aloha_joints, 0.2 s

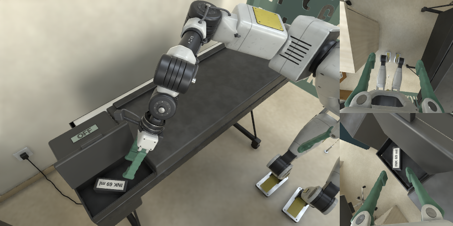R joints -29 138 74 82 -68 -8 168, 822 -388 119, 53 -5 -84, -54 -79 -29, 59. L joints 169 4 -86 107 -83 38 -162, 435 -7 212, 0 0 -100, 0 -100 0, 124. Torso joints 206. Camera 922 -59 765, -39 -49 -78, -77 63 -1
[2.951, 0.061, -1.495, 1.872, -1.452, 0.672, -2.833, 1.00, -0.500, 2.413, 1.300, 1.428, -1.184, -0.131, 2.937, 0.48, 0.206]

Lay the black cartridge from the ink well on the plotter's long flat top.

[2.965, 0.064, -1.476, 1.876, -1.462, 0.682, -2.827, 1.00, -0.453, 2.412, 1.308, 1.436, -1.220, -0.114, 2.944, 0.47, 0.188]
